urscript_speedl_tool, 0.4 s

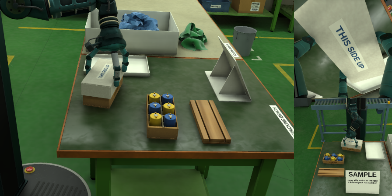R -87 508 1049, 2 100 0, -35 1 94, 117, tips 0 -63 153, 64 37 152, -55 32 153. Base. Camera 586, 3 49 87, 100 -7 0

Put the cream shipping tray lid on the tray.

speedl(in_tool([0.000, 0.001, 0.022, 0.00, 0.00, 0.00]), a=5)
rq_move(79)
set_thumb([0.000, 0.000, 0.000])
set_index([0.000, 0.000, 0.000])
set_middle([0.000, 0.000, 0.000])
set_base([0.000, 0.000, 0.000])
